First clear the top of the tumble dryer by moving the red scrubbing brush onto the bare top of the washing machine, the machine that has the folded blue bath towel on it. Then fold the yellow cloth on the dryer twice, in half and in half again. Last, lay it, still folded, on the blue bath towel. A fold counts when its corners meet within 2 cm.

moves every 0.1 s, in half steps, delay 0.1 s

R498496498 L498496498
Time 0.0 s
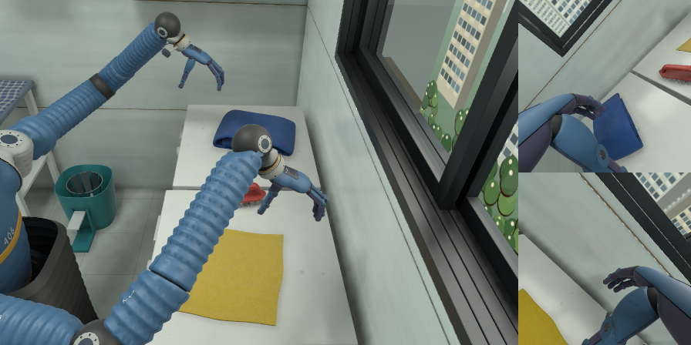C538 R528679438500600500600500503116t515473639i523611642m506611642r489611637e440674342 L458676595500600500400500497116t515527639i523389642m506389642r490388637e350702636

L501500490500504500500t500497501i500504500m500504500r500504500
L509506477500510500500t500494502i500507500m500507500r500507500
L518514456500520500500t500491502i500510500m500510500r500510500
L528522437500530500500t500490501i500510500m500510500r500510500
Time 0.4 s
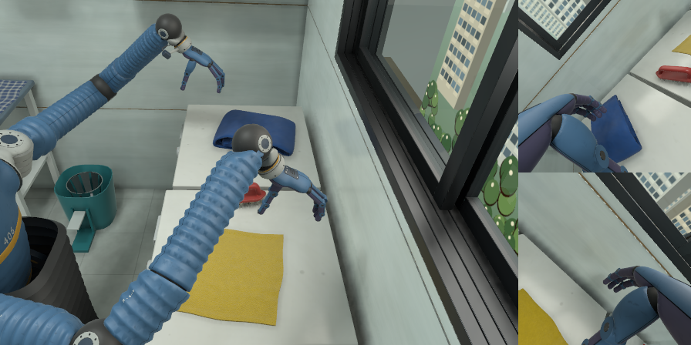C538 R528679438500600500600500503116t515473639i523611642m506611642r489611637e440674342 L460678590500600500400500504109t515520641i523397642m506397642r490396637e353703635

L536526426500536500500t500492503i500510500m500510500r500510500
L536528424500538500500t500492501i500510500m500510500r500510500
R496496498 L536530422500538498500t500489500i500510500m500511500r500510500
L536530422500538498500t500488499i500510500m500511500r500510500
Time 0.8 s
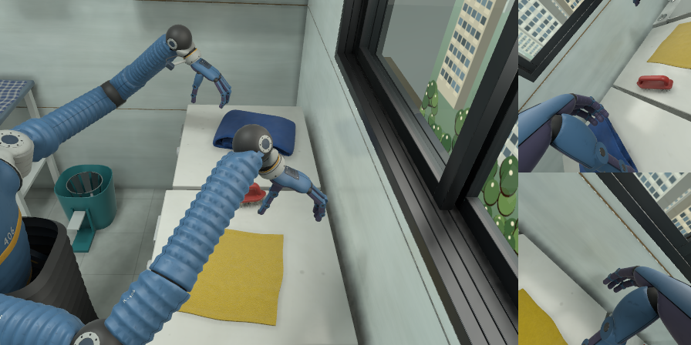C538 R528679438500600500600500503116t515473639i523611642m506611642r489611637e440674342 L468684575500600500405500531082t515507643i523411642m506410642r490410637e365708631

L536530422500536500500t499496499i500510500m500510500r500511500
L536530422498536500500t499497500i500505500m500505500r500505500
L536530422498538500500t500496498i500505500m500504500r500505500
L536530422500538500500t501493499m500503500e561526462
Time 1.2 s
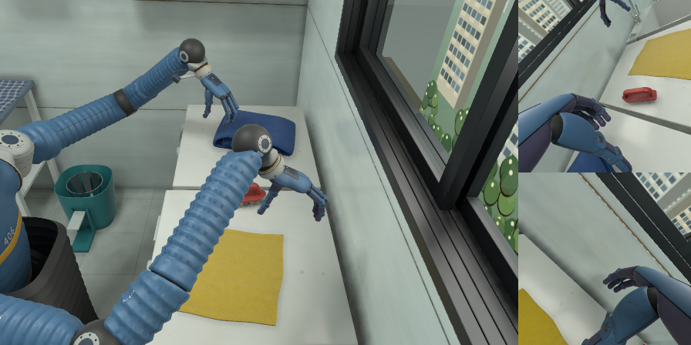C538 R528679438500600500600500503116t515473639i523611642m506611642r489611637e440674342 L477693557500600500419500558065t515501643i523421642m506421642r490420637e377715624

L536530422500538500500t500497500r500502500
L536528422500538500500t500496500
L536530422500538500500t500497501i500502500m500501500
L536530424500538500500t500492501i500505499m500502499
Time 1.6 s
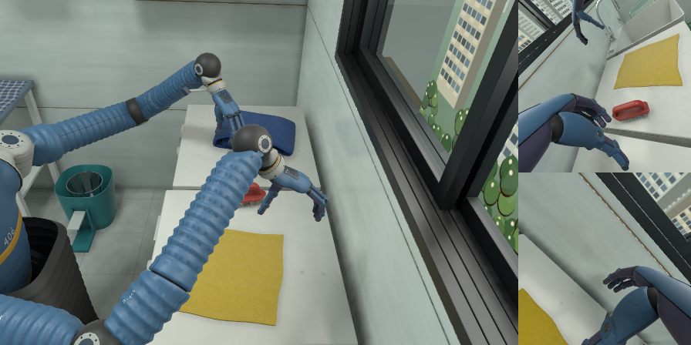C538 R528679438500600500600500503116t515473639i523611642m506611642r489611637e440674342 L485699543500600500435500576059t515497643i523423642m506422642r490421637e391719615

L536530424500538500500t500498500i500501500m500501500
L536530422500536498500t500501499i500498500m500499500
L533528430498536498500t500503500
L526524443498538500500
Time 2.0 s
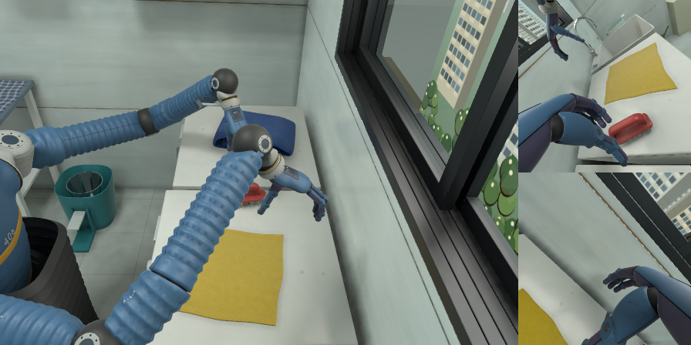C538 R528679438500600500600500503116t515473639i523611642m506611642r489611637e440674342 L493707527500600500461500592057t515495644i523423642m506422642r490421637e403724604

L520530452500530500500t500501500
L520544456500518500500
L515556466500508500500
L509558479
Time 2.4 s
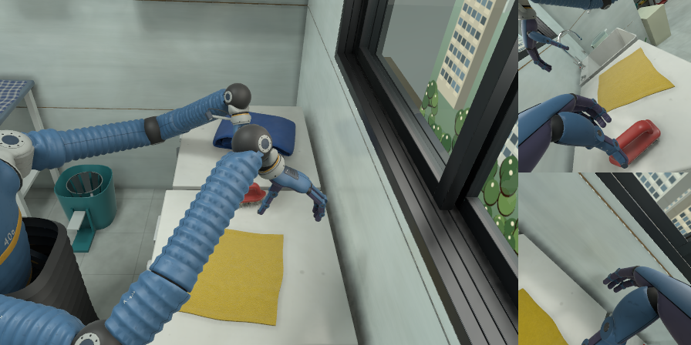C538 R528679438500600500600500503116t515473639i523611642m506611642r489611637e440674342 L497715520499600500473500596058t515495644i523422642m506422642r490421637e408729597

L501542492e492520501
L498518498500500498500
hold
hold
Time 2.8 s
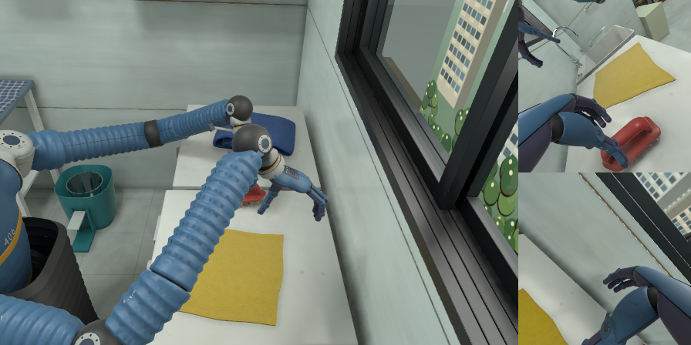C538 R528679438500600500600500503116t515473639i523611642m506611642r489611637e440673342 L498721519500600500473500596058t515495644i523422642m506422642r490421637e407731598

L499496496
hold
hold
L496492498
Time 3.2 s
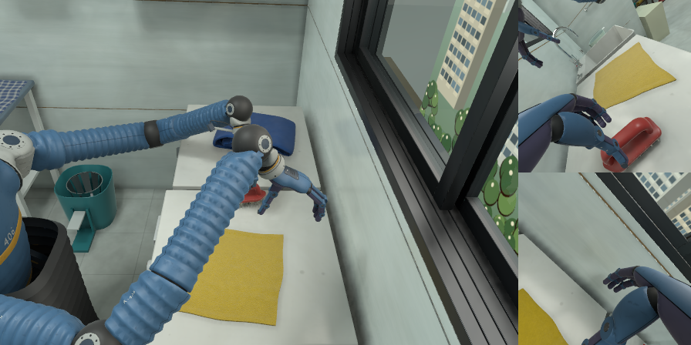C538 R528679438500600500600500503116t515473639i523611642m506611642r489611637e440673342 L498721519500600500473500596058t515495644i523422642m506422642r490421637e407731598

hold
L496492498
hold
hold
hold
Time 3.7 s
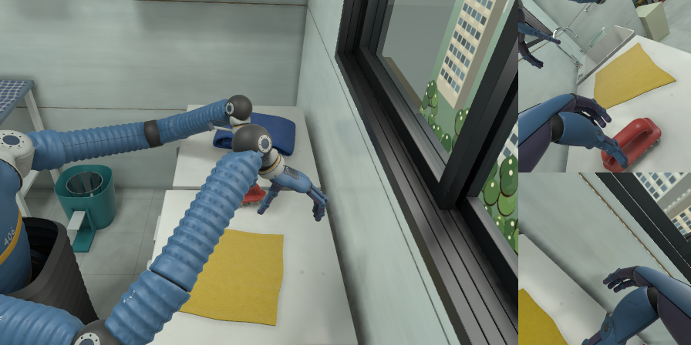C538 R528679438500600500600500503116t515473639i523611642m506611642r489611637e440673342 L498721519500600500473500596058t515495644i523422642m506422642r490421637e407731598

L497514496
L497532496
L497542496
L498542498
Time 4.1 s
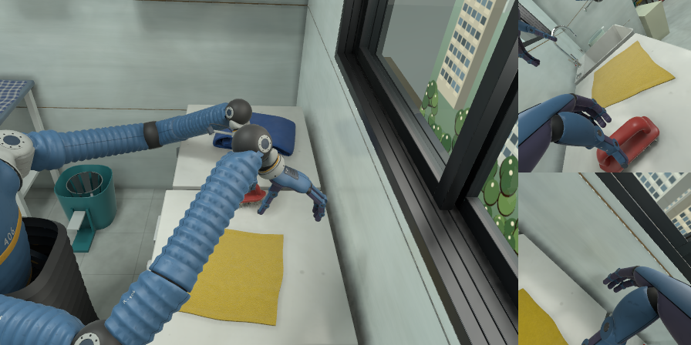C538 R528679438500600500600500503116t515473639i523611642m506611642r489611637e440674342 L497728518500600500473500596058t515495644i523422642m506422642r490421637e405734598

L499540496
L497536496
L496520498
hold
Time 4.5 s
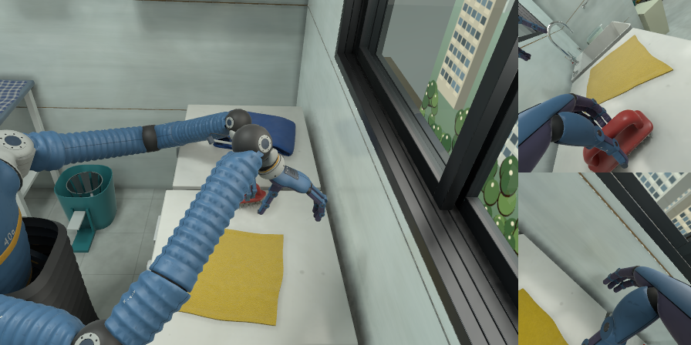C538 R528679438500600500600500503116t515473639i523611642m506611642r489611637e440674342 L497734518500600500473500596058t515495644i523422642m506422642r490421637e403737599

L498496498
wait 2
Lt500497500i500503500m500503500r500503500
Lt500495500i500505500m500505500r500505500
Lr500505500
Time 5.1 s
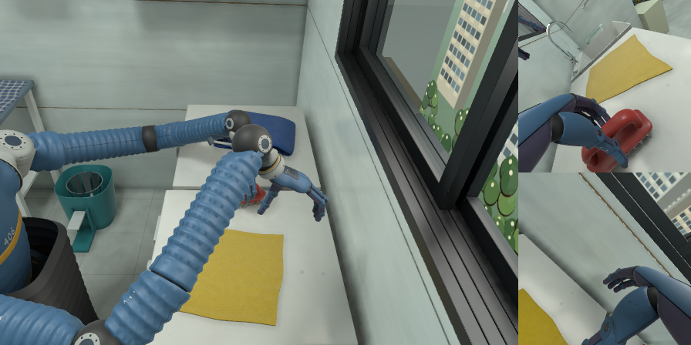C538 R528679438500600500600500503116t515473639i523611642m506611642r489611637e440673342 L497734518500600500473500596054t515494644i523424642m506424642r490423637e403737599

Lt500495500i500505500m500505500r500505500
Lt500495500i500504500m500505500r500505500
Lt500495500i500504500m500505500r500505500
Lt500495500i500504500m500505500r500505500
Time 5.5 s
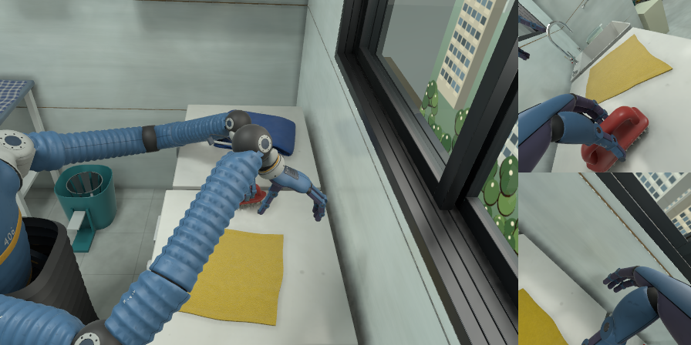C538 R528679438500600500600500503116t515473639i523611642m506611642r489611637e440673342 L497734518500600500473500596040t515485644i523430642m506431642r490430637e403737599

Lt499495500i500504500m500505500r500505500
Lt499495500i500504500m500505500r500505500
Lt500495500i500504500m500505500r500505500
Lt500495500i500504500m500505500r500505500
